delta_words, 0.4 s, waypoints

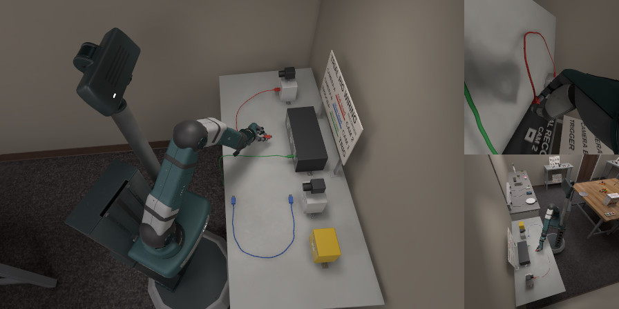R 86 1089 797, 71 69 10, -14 1 99, 4, tips 17 34 124, 16 60 125, 7 45 63. Base. Camera 2024, -5 84 54, 100 6 0

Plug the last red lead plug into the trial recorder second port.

R right 35 down 17 near 10 cw 2 tipright 1 close 4t502529488i506471486m500500500 B500500500
